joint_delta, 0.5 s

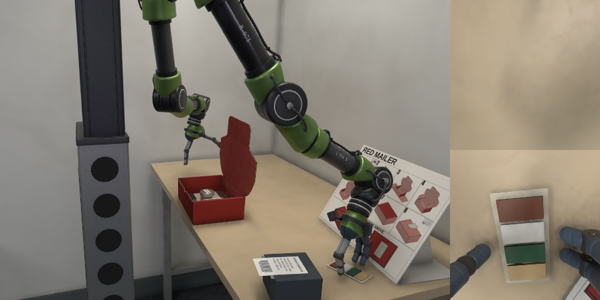R joints 7 26 34 -17 -96 -23, 485 -300 20, 0 0 -100, 94 34 0, 67, tips 0 -43 143, 12 42 144, -12 42 143. L joints 55 8 79 -13 -102 -58, 344 554 118, 36 -9 -93, -93 -2 -36, 126, tips 0 90 136, 12 -89 137, -12 -89 137. Torso joints 830. Base. Camera -163 -1041 553, 35 91 -24, 94 -35 2

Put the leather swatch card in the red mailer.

R500503491500506502499t500500500i500500500m500500500 Lt500500500i500501500m500500500 B500500500
